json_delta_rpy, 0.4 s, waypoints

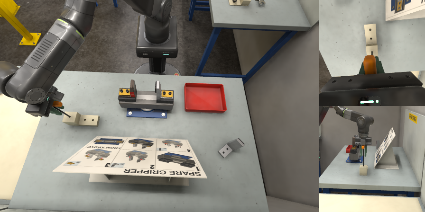R 612 -386 144, 0 0 -100, 100 -2 0, 17. Camera 830 9 719, -39 1 -92, -1 100 2

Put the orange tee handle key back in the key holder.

{"arm": {"position": {"x": -1.0, "y": -0.1, "z": -6.2}, "rotation": {"roll": -0.2, "pitch": 0.0, "yaw": 0.0}, "grip": 0.00}}
